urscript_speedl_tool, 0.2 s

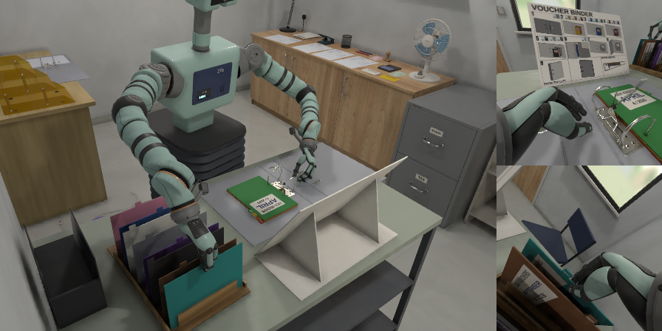R -76 643 612, 0 100 0, 64 0 -77, 0, tips 13 33 104, 18 43 105, 4 43 105. L 201 764 1155, -57 70 -42, -59 0 81, 13, tips 13 -26 105, 18 -52 105, 4 -53 105. Base. Camera 1601, 2 53 85, 100 -3 0

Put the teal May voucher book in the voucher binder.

speedl(in_tool([-0.001, -0.001, -0.150, 0.00, 0.00, 0.00]), a=5) # right
rq_move(255) # right
set_thumb([0.000, 0.000, 0.000]) # right
set_index([0.000, 0.000, 0.000]) # right
set_middle([-0.001, -0.009, -0.002]) # right
speedl(in_tool([0.000, 0.000, 0.000, 0.00, 0.00, 0.00]), a=5) # left
rq_move(211) # left
set_thumb([0.000, 0.000, 0.000]) # left
set_index([0.000, 0.000, 0.000]) # left
set_middle([0.000, 0.000, 0.000]) # left
set_base([0.000, 0.000, 0.00])
